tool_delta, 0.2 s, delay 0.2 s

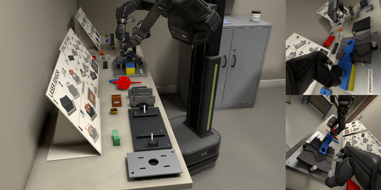R -132 508 1722, 0 100 1, -8 1 -100, 20, tips 13 17 90, 14 62 92, 5 37 62, -8 34 56, -18 33 50. L -78 535 1496, 0 100 1, 84 0 -54, 22, tips 14 -16 104, 12 -63 105, 5 -38 58, -8 -33 52, -18 -33 47. Base. Camera 644, 0 47 88, 100 0 0

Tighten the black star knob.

R500500500500500500501t500500500i500500500m500500500r500500500l500500500 L500500500500500500485t493487498i507512498m500500500r500500500l500500501
